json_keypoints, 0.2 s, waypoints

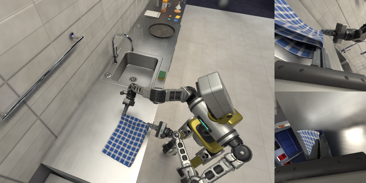R 475 -381 63, 59 41 -69, -57 -40 -72, 4. L 354 -218 63, 57 -81 -13, -61 -52 60, 3. Camera 699 195 1096, -31 -54 -78, -89 46 3
{"right": {"points": [403.7, -431.1, 146.6, 481.3, -376.8, 72.0, 467.8, -386.2, 54.9]}, "left": {"points": [286.4, -120.2, 77.9, 347.2, -224.0, 69.7, 361.5, -211.9, 55.7]}}

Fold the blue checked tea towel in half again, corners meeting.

{"right": {"points": [377.4, -449.8, 125.3, 453.1, -396.8, 48.0, 441.5, -404.8, 33.8]}, "left": {"points": [259.3, -139.8, 58.1, 317.9, -244.6, 46.2, 336.6, -229.8, 35.9]}}
